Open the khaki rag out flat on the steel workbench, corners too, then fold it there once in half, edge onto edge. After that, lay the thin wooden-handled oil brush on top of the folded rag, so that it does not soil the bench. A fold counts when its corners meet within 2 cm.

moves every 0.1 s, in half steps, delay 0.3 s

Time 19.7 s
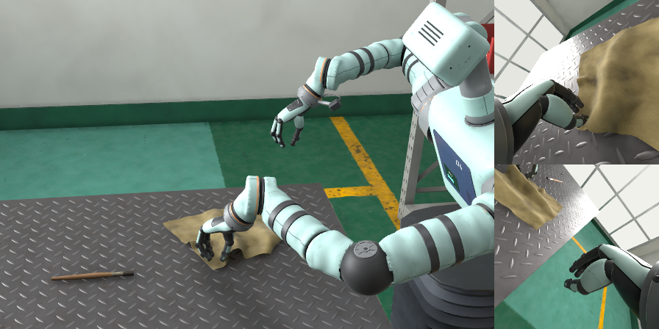C528 R533705659501600500402501480014t513526605i518553606m503553605e616659709 L491724562500600500593500464014t513474605i518447605m504447605e558680493

Re483574489
Re482574485
Re484552487
hold
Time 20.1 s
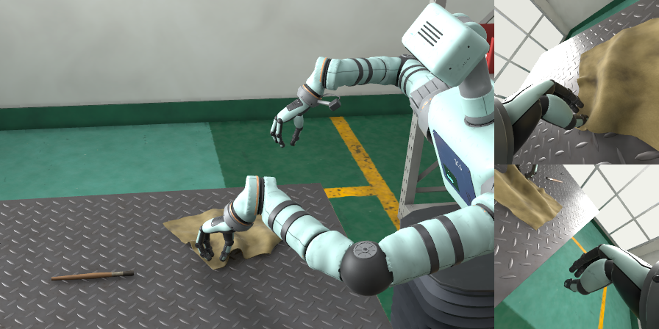C528 R533705659501600499402500480014t513526605i518553606m503553605e614678707 L491724562500600500593500464014t513474605i518447605m504447605e558680493

hold
R502496498
hold
R503496496
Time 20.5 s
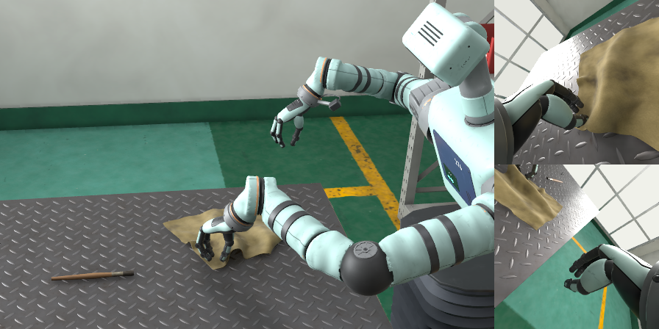C528 R533705659501600500402500480014t513526605i518553606m503553605e613684706 L491724562500600500593500464014t513474605i518447605m504447605e558680493

R498498488
R492500473502504502500
R486500458502506502500
R482502447500508500500
R475504434498508500500e422450495
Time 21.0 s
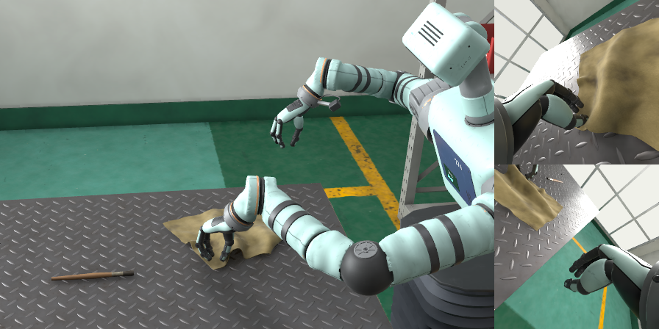C528 R533705658501600500402501480014t513526605i518553606m503553605e612684706 L491724562500600500593500464014t513474605i518447605m504447605e558680493

R473506423498510502500e407438484
R471508423500512502500e401442475
R473506425500512502500e398488463
R472508427498512502500e402546451
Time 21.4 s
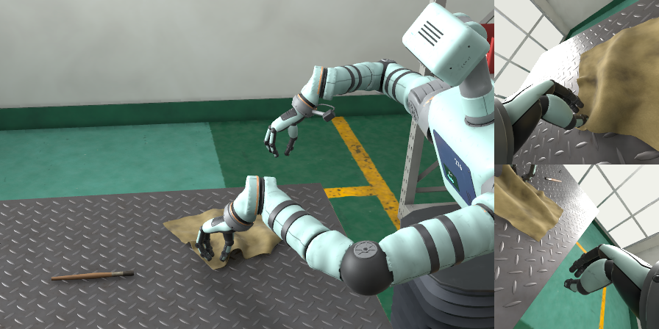C528 R527707644501600500401501487014t513526605i518553606m503553605e594671705 L491725562500600500593500465014t513474605i518447605m504447605e558680493

R471512425498512500500
R474514428500510502500
R479518436500506502500
R485526451500504502500
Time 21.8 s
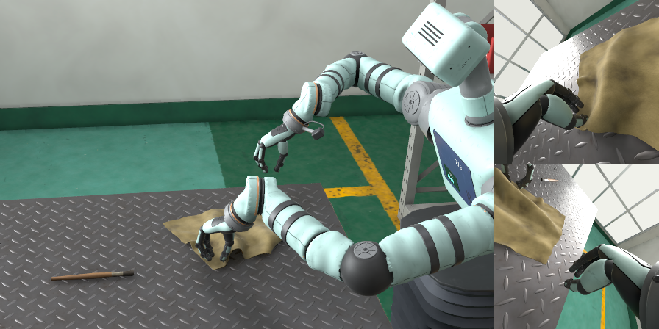C528 R520710629500600500400500497014t513526605i518553606m503553605e572675695 L491724562500600500593500464014t513474605i518447605m504447605e558680494

R489534466
R493534481
R496532489
R499526494
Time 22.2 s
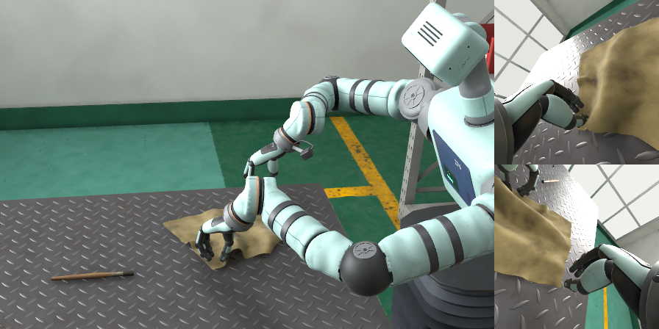C528 R516715617500600501400500502014t513526605i518553606m503553605e563683687 L491724562500600500594500465014t513474605i518447605m504447605e558680493

R501520496
R501510496
hold
hold
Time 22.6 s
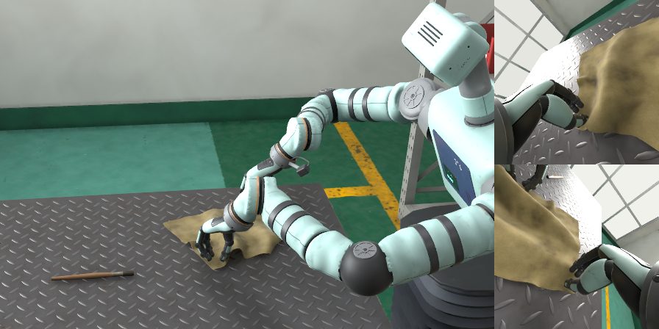C528 R514723614500600501400499502014t513526605i518553606m503553605e563689684 L491724562500600500593500464014t513474605i518447605m504447605e558680493

hold
R502500500 L502504498
R502506500 L502512498
R502504498 L502514498
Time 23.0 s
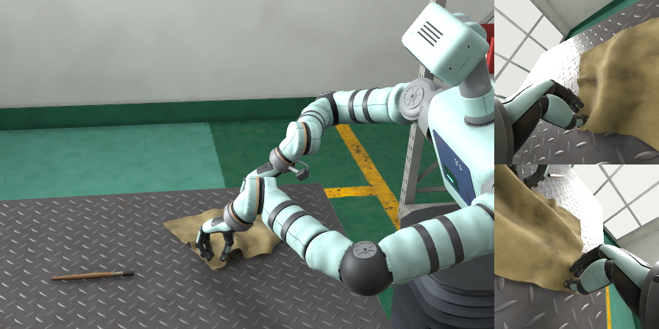C528 R514725614499600501400499502014t513526605i518553606m503553605e563691683 L491724562500600500593500464014t513474605i518447605m504447605e558680494

R502502498 L502514498
L502512498
L502510498
R492504501500498498500 L495508495500502500500
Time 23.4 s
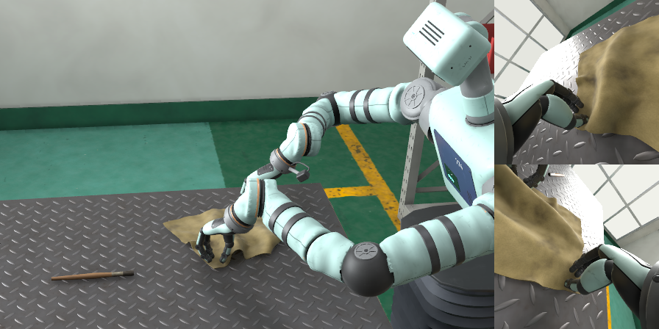C528 R514726614499600501400499502013t513527604i518553606m503553605e563691683 L491726562500600500593500464013t512474605i518447605m504448605e558681494

R484502502500496498500 L485506490500504500500
R473502504500492500500i500501500 L472504484500506500500t500501500
R463502507500488500500 L459504478500508500500
R454502511500486500500 L453504473500508500500m500498501
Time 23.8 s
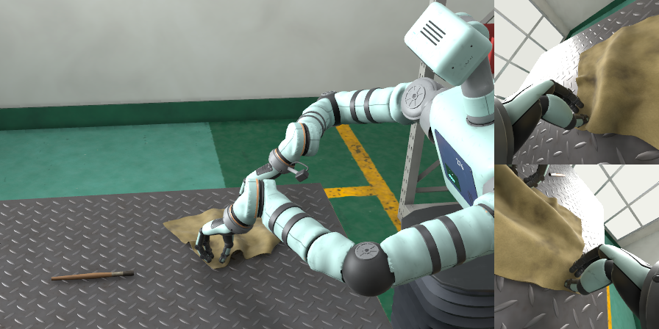C528 R513726614500600501400500501014t512526604i518552605m503553605e563691683 L491726562500600500593500463013t513474605i518448605m504448605e558681494

R448502513498482500500 L451504473500510502500
R444502512498482500500 L457502478500502502500t499500500
R441502514500482502500 L468502485500488500500
R439502513500480502500i500502500 L475504490500482500500m499498501
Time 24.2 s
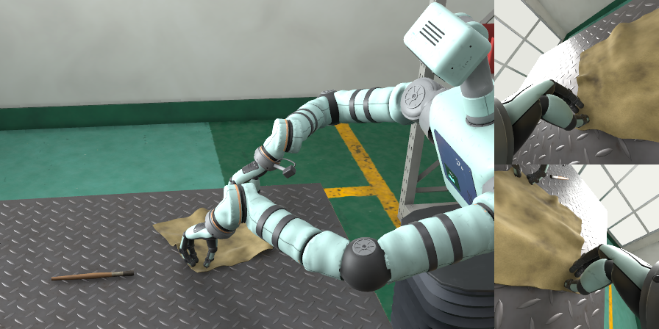C528 R503726616501600500401501489014t513526605i518552605m503553605e563690683 L480726556500600500590500457014t513474604i518448605m504448605e557680497

R440502511500480502500 L481504495500482502500t499500500i500499500
R440502509500482502500 L484504498500480502500
R440502509500482502500 L484504500500480500500m500497501
R440502509500480502500 L484504502500480500500
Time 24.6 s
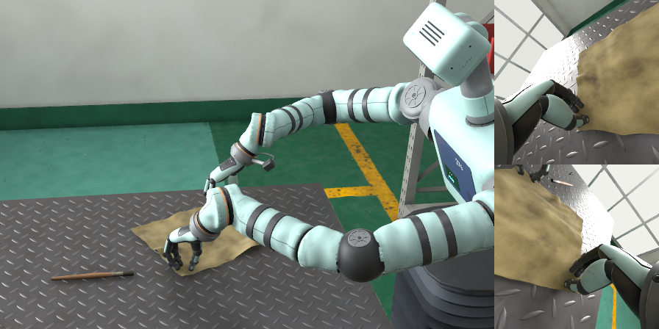C528 R490726619501600500403501475015t513526605i518553605m503553605e560689681 L474726554500600501594500466014t513474604i518448605m503448605e555679502

R440502509502480502500 L486504502500480500500
R440502507502482502500 L486504502498482502500
R445502506500484502500 L487504504498482502500
R451502505500484502500i500500501 L490504503500484500500
